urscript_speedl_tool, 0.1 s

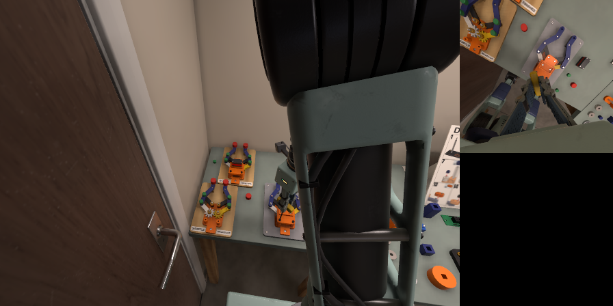R 168 585 345, 0 100 0, 78 0 63, 14. Base. Camera 1537, 0 73 69, 100 0 0

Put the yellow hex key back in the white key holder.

speedl(in_tool([-0.013, 0.016, -0.020, 0.00, 0.00, 0.00]), a=5)
rq_move(255)
set_base([0.000, 0.000, 0.00])
